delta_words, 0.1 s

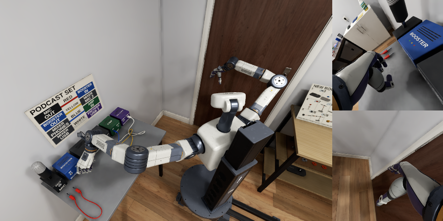R 427 707 1164, 0 100 0, -45 0 89, 96, tips 15 -12 123, 21 106 124, 4 106 125, -13 107 122, -28 104 102. L -456 864 441, -3 100 2, 45 -1 89, 15, tips 17 -26 106, 17 -68 108, 7 -43 74, -10 -40 66, -21 -39 60. Base. Camera 939, 0 68 74, 100 0 0

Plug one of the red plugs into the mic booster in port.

R right 0 tipaway 0 L left 17 down 3 near 50 tipnear 1 tipright 1t500500500i500500500m500500500r500500500l500500499 B500500500
